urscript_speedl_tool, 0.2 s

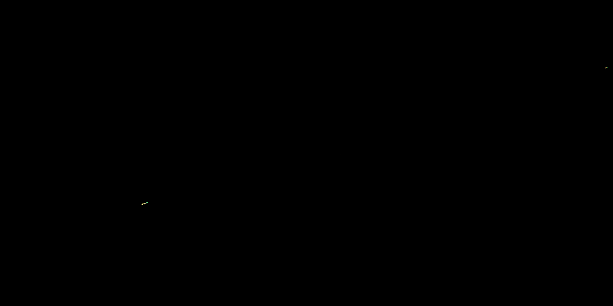R -208 858 1301, -71 0 71, 0 100 0, 33. L -420 592 1084, 0 100 0, 100 0 1, 138. Camera 2070, 5 49 87, 100 -9 0

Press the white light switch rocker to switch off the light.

speedl(in_tool([0.001, -0.002, -0.089, -0.01, 0.01, -0.04]), a=5) # right
rq_move(121) # right
speedl(in_tool([0.000, 0.000, 0.000, 0.00, 0.00, 0.00]), a=5) # left
rq_move(0) # left
